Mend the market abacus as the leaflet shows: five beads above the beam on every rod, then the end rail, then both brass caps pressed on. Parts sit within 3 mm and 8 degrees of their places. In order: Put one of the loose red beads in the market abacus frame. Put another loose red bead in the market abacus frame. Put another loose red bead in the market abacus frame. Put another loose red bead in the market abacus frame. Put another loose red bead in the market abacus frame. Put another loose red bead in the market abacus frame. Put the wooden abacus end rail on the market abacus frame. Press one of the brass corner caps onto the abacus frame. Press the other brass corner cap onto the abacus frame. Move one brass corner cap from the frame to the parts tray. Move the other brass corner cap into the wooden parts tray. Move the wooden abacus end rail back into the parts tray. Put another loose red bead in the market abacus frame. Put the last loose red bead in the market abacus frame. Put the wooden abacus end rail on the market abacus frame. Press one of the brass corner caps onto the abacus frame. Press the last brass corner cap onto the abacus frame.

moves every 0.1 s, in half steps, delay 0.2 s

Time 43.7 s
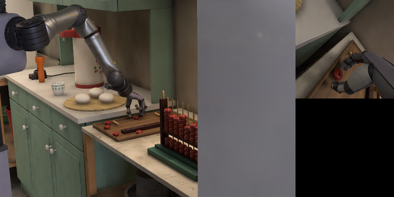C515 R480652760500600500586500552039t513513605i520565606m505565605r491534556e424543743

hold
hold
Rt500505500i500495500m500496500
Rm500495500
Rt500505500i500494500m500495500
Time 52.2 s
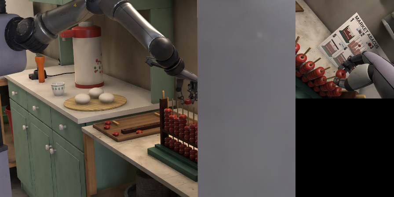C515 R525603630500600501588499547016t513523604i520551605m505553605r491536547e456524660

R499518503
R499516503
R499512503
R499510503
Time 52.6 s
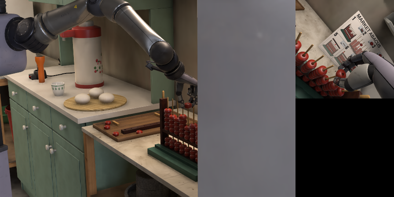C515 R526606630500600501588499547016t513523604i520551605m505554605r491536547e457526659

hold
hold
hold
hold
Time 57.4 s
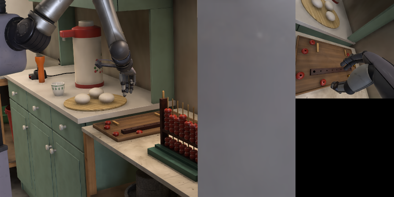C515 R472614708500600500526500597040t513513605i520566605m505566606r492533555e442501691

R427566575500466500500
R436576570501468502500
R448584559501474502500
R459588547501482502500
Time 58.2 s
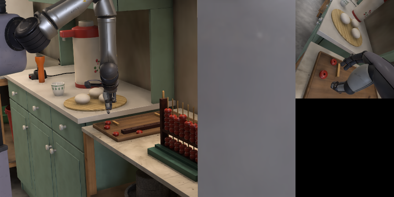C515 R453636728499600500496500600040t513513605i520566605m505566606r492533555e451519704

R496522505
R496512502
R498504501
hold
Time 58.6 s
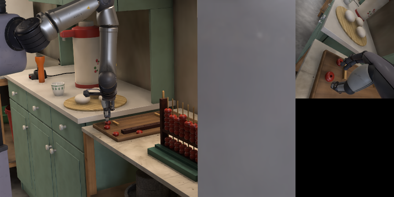C515 R452644730500600501495499600040t513513605i520566605m505566606r492533555e454526707

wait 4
R497498499
hold
hold
R497504499
R496510497
R496520497
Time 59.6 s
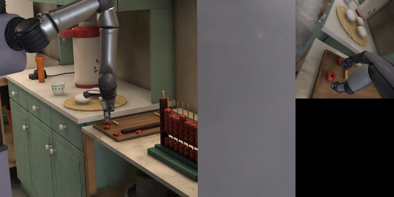C515 R452645730500600501495499600040t513513605i520566605m505566606r492533555e454527708

R495528498
R495534498
R495536498
R495532498
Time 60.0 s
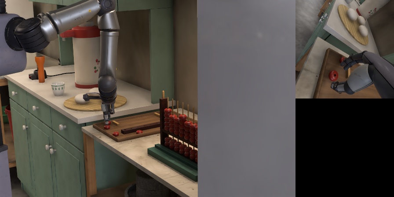C515 R451648729500600501495499600040t513513605i520566605m505566606r492533555e455530708

R496524500
R496514500
hold
hold
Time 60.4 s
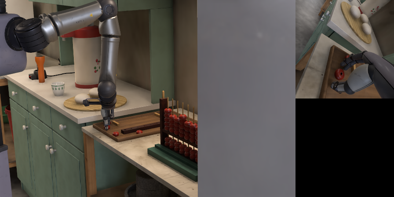C515 R451653729499600501495499600040t513513605i520566605m505566606r492533555e456535709

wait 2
Rt500506500i500495500m500494500
hold
Ri500495500m500494500
Rt500505500i500494500m500494500
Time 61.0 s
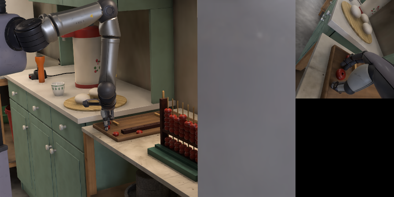C515 R451653729500600501495499600038t513513605i520565605m505565606r492533555e456536710

Rt500505500i500494500m500494500
Ri500494500m500494500
Rt500505500i500494500m500494500
Rt500500499i500494500m500499500
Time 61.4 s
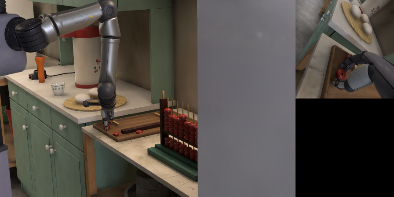C515 R451653729500600501495499600024t513520605i520557606m505557606r492533555e456536710

Ri500494500m500500499
Rt500506499i499498499m500496498
Rt501511498i499498498m500494498r500501499
Rr500500497
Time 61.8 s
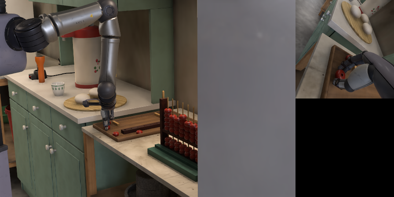C515 R451653729500600501495499600020t513520604i520551606m505555606r492533555e456536710

Ri500497499
Rt500508498m499494497r500500498
Rr500500498
R498494501r500500498
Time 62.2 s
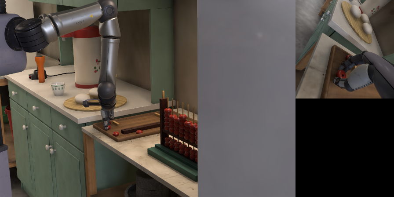C515 R451653729500600501495499600017t513523604i520551605m506554606r492534553e456536710

R499486498
R499472498i499498499m500494498r500500498
R496458497
R496440497
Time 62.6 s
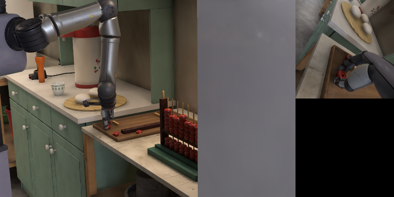C515 R451653729500600501495499600017t513522604i520550605m505554605r492534551e456535709

R499422498r500501498
R504406495500508500500
R510394490500518500500
R519390481500530500500
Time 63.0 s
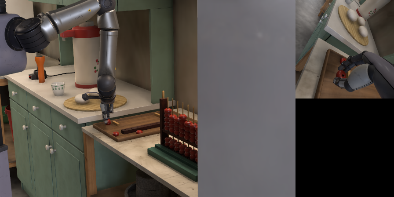C515 R451645729500600501495499600017t513522604i520550605m505554605r492534549e454527708

R532392471498536501500t499509498r500501499
R545400460500538500500t499511498m500493498
R557410449500540500500t499512497i500497499r500501499
R566422440500540500500m500492497
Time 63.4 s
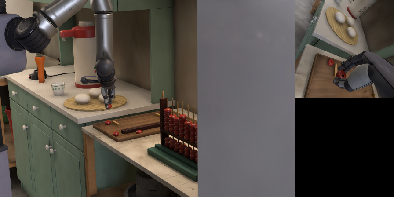C515 R454628726500600501507499600017t513522604i520550605m505554605r492535548e448511701

R574432434500540500500t500511497
R578440429498540501500e465464464
R580444428500540500500e469474501
R580446428500540500500e469480523
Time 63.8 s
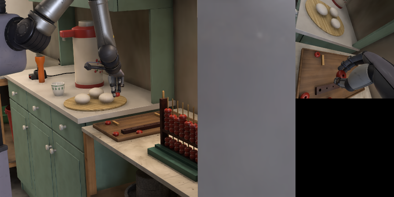C515 R464615718500600501528499596016t512523604i520550605m505554606r492536547e441500690

R579444431500540500500
R581444430500540500500e482494534
R583444431499538498500
R582446429497538499500
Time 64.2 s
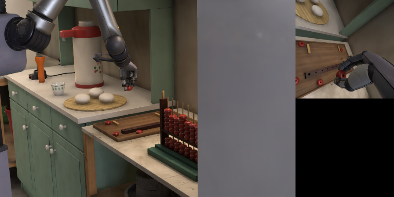C515 R476607706499600501548499587016t512523604i520550604m505554606r492536547e436497690

R581450427497540499500
R576454421500540500500
R574458413500540500500
R569462409500540500500
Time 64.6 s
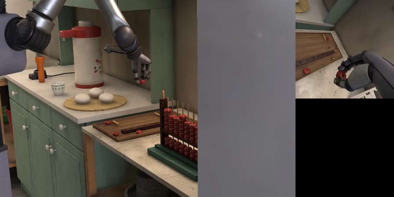C515 R490599695500600501566500575016t512523604i520550604m505554606r492536547e435496693

R565466404499540498500
R558472401499536498500
R553480395499532498500t501511497m499491496
R546488390499522498500
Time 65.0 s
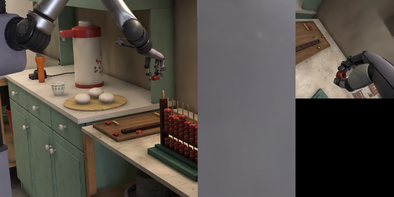C515 R501593681499600501580500560016t512523604i520550604m505554606r492536547e437498692

R540496388e540530443
R534506394
R530516403
R522530423
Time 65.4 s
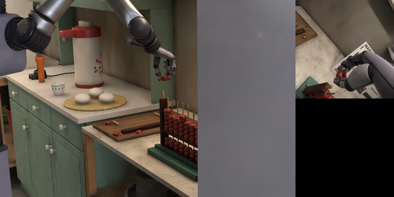C515 R509590665500600501588499548016t513523604i520550604m504554605r492536547e443501686

R514542450
R505546475
R500540491
R499528498
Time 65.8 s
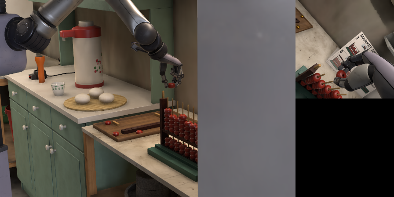C515 R514594651500600501588499547016t513523604i520550604m504554605r492536547e449507677

hold
hold
hold
hold
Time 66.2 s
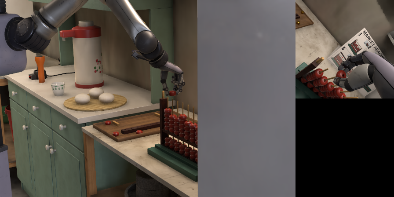C515 R514600650500600501588499547016t513523604i520550604m504554605r492536547e451510675

R496500502
R497504504
R497508504e502502492
R497512504
R499516503
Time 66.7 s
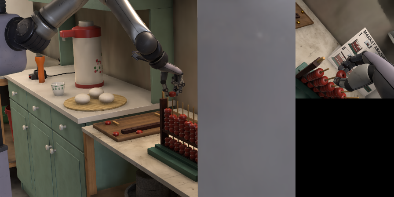C515 R514601650501600501588499547016t513523604i520550604m504554605r492536547e451510675

R498518501
R498518501
R498518501t499511497i499498500
R498518501
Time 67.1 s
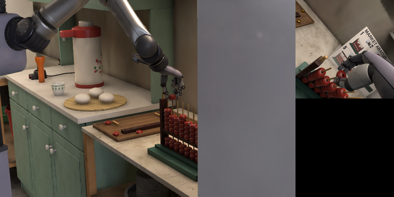C515 R514603650501600501588499547016t513523604i520550604m504554605r492536547e451511673

R498518501
R498514501
R498512501
hold
